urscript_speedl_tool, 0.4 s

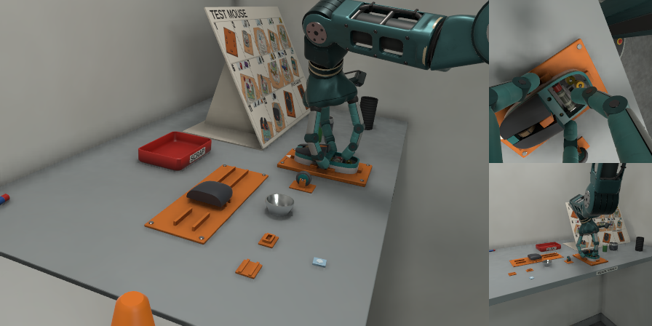R 201 269 752, 31 94 -15, 10 -19 -98, 53, tips 0 -49 152, 8 5 153, -39 22 153. Base. Camera 307, 3 38 93, 100 -8 0

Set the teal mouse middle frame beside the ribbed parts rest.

speedl(in_tool([0.000, 0.000, 0.000, 0.00, 0.00, 0.00]), a=5)
rq_move(204)
set_thumb([0.000, 0.027, 0.000])
set_index([0.000, 0.000, 0.000])
set_middle([0.023, -0.013, -0.002])
set_base([0.000, 0.000, 0.000])
